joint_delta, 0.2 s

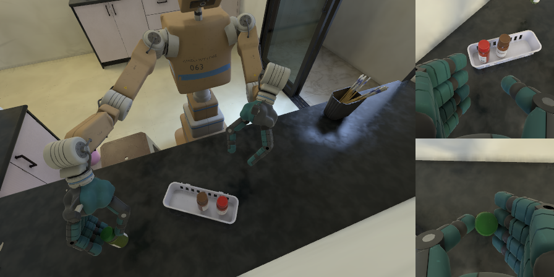R joints 61 49 50 -138 83 -102, 778 -540 1002, 56 0 -83, 0 -100 0, 30, tips 0 -29 180, 43 26 183, 14 26 183, -14 26 183, -43 26 183. L joints 62 1 88 -150 100 -104, 690 -58 1059, 46 -54 -71, -76 -65 0, 56, tips 0 43 180, 43 -40 183, 14 -40 183, -14 -40 183, -43 -40 183. Torso joints 424. Camera 993 -284 1615, -58 18 -80, 33 94 -3

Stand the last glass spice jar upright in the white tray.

R477498598520554532485t500515495i500493498m500493498r500492498l500493498 L500500499500499500501t500500500i500500500m500500500r500500500l500500500
